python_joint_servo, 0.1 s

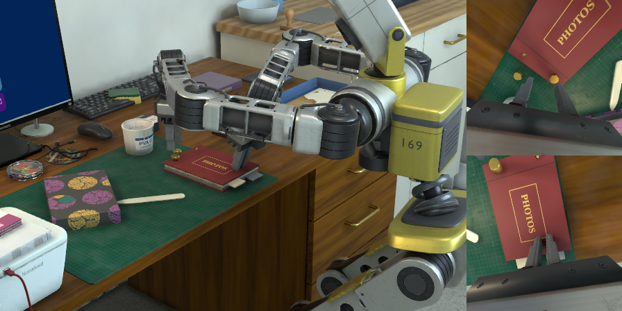R joints 95 -1 -95 104 -105 92 -66, 363 76 41, 34 -5 -94, -15 -99 0, 10. L joints 95 18 -91 67 94 -92 -114, 542 92 67, 0 0 -100, -29 96 0, 44. Torso joints 227. Base. Camera -524 1561 843, 47 -78 -41, -86 -52 -1
right.servo_j([1.663, -0.020, -1.659, 1.815, -1.827, 1.602, -1.149])
right.gripper.move(0.010)
left.servo_j([1.653, 0.315, -1.593, 1.169, 1.638, -1.606, -1.994])
left.gripper.move(0.044)
torso.move(0.227)
base.move(0.000, 0.000, 0.000)

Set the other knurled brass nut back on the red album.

right.servo_j([1.658, -0.019, -1.665, 1.814, -1.827, 1.598, -1.151])
left.servo_j([1.646, 0.276, -1.583, 1.114, 1.631, -1.612, -1.582])
